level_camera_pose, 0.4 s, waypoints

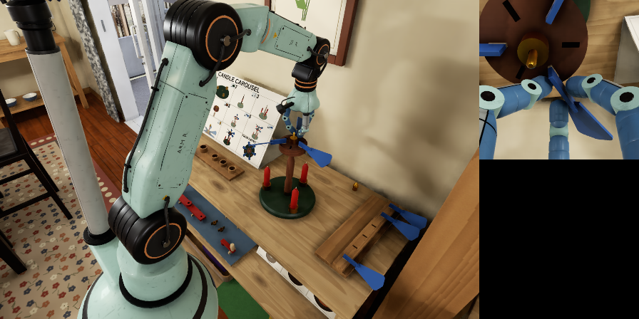R 175 475 746, 0 100 8, -13 -8 99, 15, tips 0 -16 147, 13 8 147, -13 7 146. Base. Camera 735, -1 62 79, 100 2 0
R544619437500600508487492599015t500500500i500500500m500500500 B500500500

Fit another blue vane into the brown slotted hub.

R548610432501600507501493600027t500494500i505503500m495503500
